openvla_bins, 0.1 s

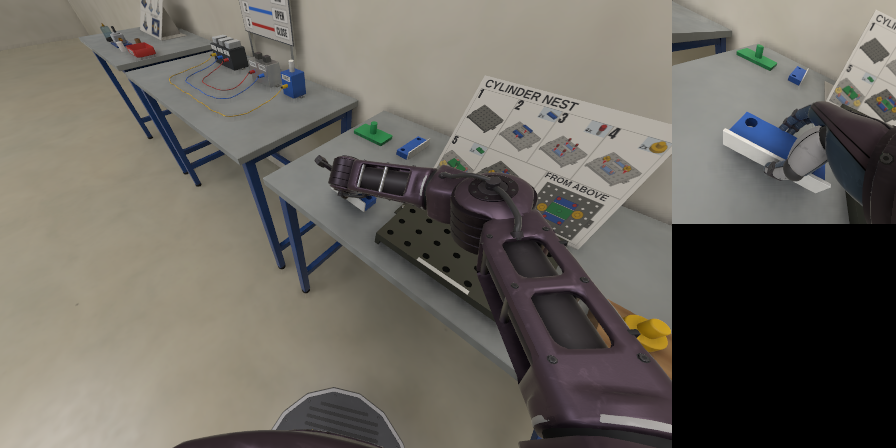R 48 -93 694, -20 39 90, 72 -56 40, 45, tips 13 11 104, 20 69 105, 6 69 105, -8 34 51, -17 33 46. Base. Camera 520, 0 -64 -76

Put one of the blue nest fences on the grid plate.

139 122 115 128 128 127 95 128 128 128 128 128 128 128 128 128 128 128 128 128 128 128 128 128 128
